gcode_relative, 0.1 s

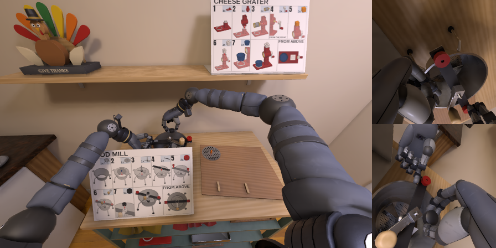R 641 -162 229, 6 -1 -100, 41 91 2, 20, tips 15 27 124, 23 62 125, 7 61 125, -10 43 56, -22 42 51. L 618 -69 199, -5 -97 -22, -11 -22 97, 0, tips 21 -44 81, 17 -48 125, 6 -43 75, -10 -40 66, -22 -39 60. Base. Camera 131 -34 641, 75 -31 -58, -39 -92 0

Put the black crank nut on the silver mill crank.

T1 G91 G1 X-0.8 Y3.0 Z-1.3 A0.0 B0.8 C0.4 S4.8
